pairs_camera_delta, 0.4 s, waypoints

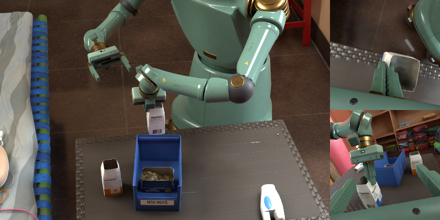R -186 -134 1902, 42 63 -65, -91 32 -28, 110. L -61 -7 1884, -6 46 89, 99 -10 12, 2. Camera 1740, 0 -77 -63

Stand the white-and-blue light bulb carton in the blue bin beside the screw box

R: position x=+0 y=+0 z=+0 | L: position x=+7 y=-45 z=-72 rotation rx=-0.1 ry=-18.1 rz=-14.9 grip=-2
